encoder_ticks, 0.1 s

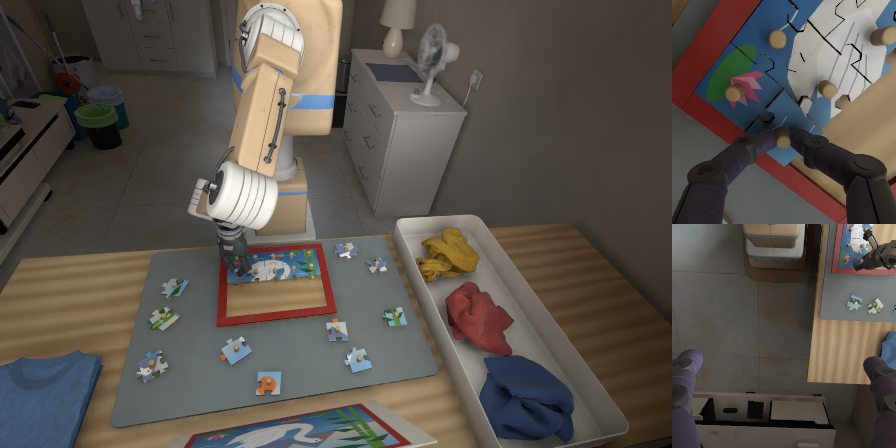R joints 164 -20 -132 72 7 83 147, 279 54 616, 0 0 -100, 0 100 0, 126, tips 0 -74 146, 0 74 147. L joints 24 62 -83 115 -45 -45 77, 141 342 51, 0 0 -100, -71 70 0, 7, tips 0 12 146, 0 -12 146. Torso joints 670. Base. Camera 59 970 805, -21 -71 -68, -98 19 10
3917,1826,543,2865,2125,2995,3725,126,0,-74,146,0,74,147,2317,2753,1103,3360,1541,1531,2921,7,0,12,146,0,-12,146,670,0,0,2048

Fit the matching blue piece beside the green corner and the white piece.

3917,1826,543,2865,2125,2995,3725,126,0,-74,146,0,74,147,2318,2752,1102,3357,1540,1532,2915,0,0,3,142,0,0,141,670,0,0,2048
